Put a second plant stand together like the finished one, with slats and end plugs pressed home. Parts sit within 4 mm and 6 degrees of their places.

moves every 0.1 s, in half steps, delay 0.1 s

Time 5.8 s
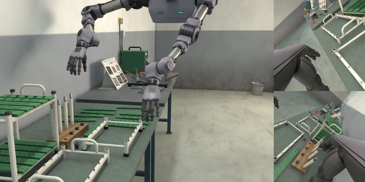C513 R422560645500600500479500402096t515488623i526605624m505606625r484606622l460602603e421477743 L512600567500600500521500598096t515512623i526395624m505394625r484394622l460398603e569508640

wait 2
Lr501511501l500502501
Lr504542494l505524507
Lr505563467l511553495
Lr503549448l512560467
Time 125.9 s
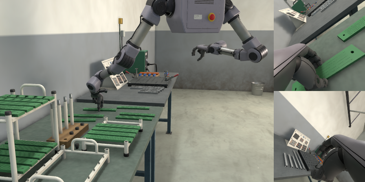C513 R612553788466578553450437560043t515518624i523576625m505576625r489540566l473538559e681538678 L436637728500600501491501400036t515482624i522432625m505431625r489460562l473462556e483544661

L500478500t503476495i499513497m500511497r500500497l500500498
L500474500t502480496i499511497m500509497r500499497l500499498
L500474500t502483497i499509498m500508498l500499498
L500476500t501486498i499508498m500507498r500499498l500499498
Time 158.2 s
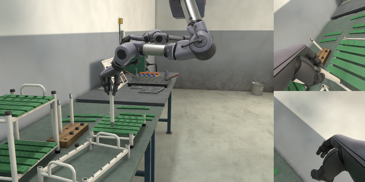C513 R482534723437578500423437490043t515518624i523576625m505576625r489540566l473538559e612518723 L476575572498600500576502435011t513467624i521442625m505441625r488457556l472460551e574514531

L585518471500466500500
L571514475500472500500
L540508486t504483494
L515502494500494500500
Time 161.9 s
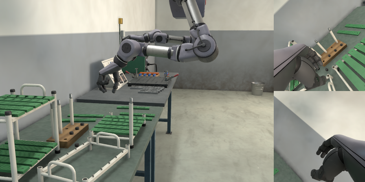C513 R482534723437578500423437490043t515518624i523576625m505576625r489540566l473538559e612518723 L463571569498600498596502471029t514475624i522431625m505432625r489460566l473462559e563528548

L394514507499482502500
L393516511499482502500
L396516510499484502500
L394518509499484502500
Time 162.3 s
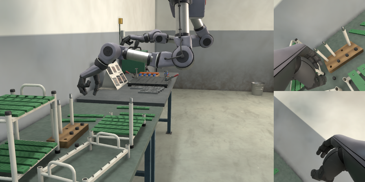C513 R482534724437578500423437490043t515518624i523576625m505576625r489540566l473538559e612518723 L440575572498600499599502483029t514475624i522431625m505432625r489460566l473462559e543535562

L394516507497482501500
L396516510497482501500
L396516510499482502500
L394516509499482502500
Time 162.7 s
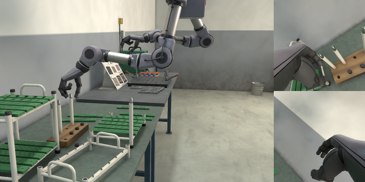C513 R482534724437578500423437490043t515518624i523576625m505576625r489540566l473538559e612518723 L418578574498600499600502495029t514475624i522431625m505432625r489460566l473462559e521533574

L410514506499486504500
L426512507499488504500
L458510501
L485504499
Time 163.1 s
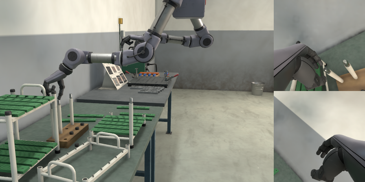C513 R482534724437578500423437490043t515518624i523576625m505576625r489540566l473538559e612518723 L399581576497600499600503505029t514475624i522431625m505431625r489460566l473462559e505527580

hold
hold
L504520501500498500500
L507540504
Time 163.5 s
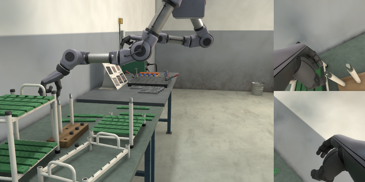C513 R482534724437578500423437490043t515518624i523576625m505576625r489540566l473538559e612518723 L399581575497600498600503505029t514475624i522431625m505431625r489460566l473462559e505527580

L507550504
L502550501
L499548497
L500542500
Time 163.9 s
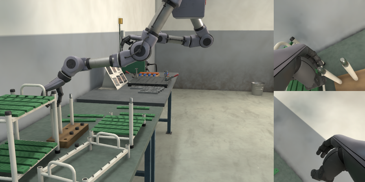C513 R482534724437578500423437490043t515518624i523576625m505576625r489540566l473538559e612518723 L400592576497600498600503506029t514475624i522431625m505432625r489460566l473462559e504526582

L500524500
L500508500
hold
Li500502500m500502500
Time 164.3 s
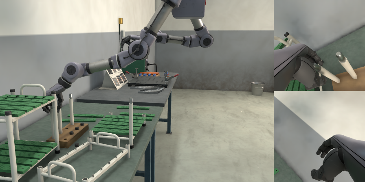C513 R482534724437578500423437490043t515518624i523576625m505576625r489540566l473538559e612518723 L400596576497600498600503506029t514475624i522431625m505432625r489460566l473462559e503525582

Lt501496500i500505500m500505500
hold
Li500505500m500505500
Lt500497500i500505500m500505500
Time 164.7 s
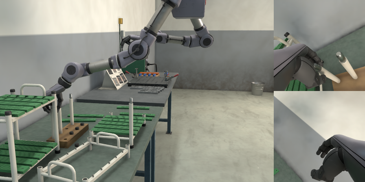C513 R482534724437578500423437490043t515518624i523576625m505576625r489540566l473538559e612518723 L400596576497600498600503506020t515471624i522436625m505437625r489460566l473462559e503525582

Li500505500m500505500
Lt500497501i499505500m500505500
Lt500497500i499506500m500505500
Lt500501500i500500499m500505500
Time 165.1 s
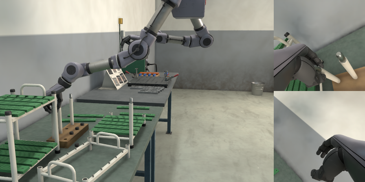C513 R482534724437578500423437490043t515518624i523576625m505576625r489540566l473538559e612518723 L400596576497600498600503506014t515470625i521441626m505442626r489460566l473462559e503525582

Lt500494499i500503499m500502499
Lt501486496i500505498m500504497r500500498l500500498
Lt501484495i499507498r500500497
L500496500m500505497l500500497
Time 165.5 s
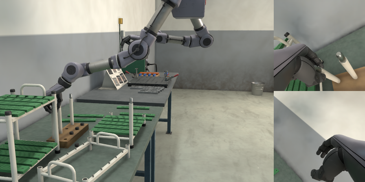C513 R482534724437578500423437490043t515518624i523576625m505576625r489540566l473538559e612518723 L400596576497600498600503506012t515468624i521441626m505443625r489460564l473462558e503525582

L500478500t502487496i499509497m500507497r500500497
L500456500r500500497l500500498
L500446500t502486496l500500498
L500450500t501485496i499509497m500507497r500499497l500500498
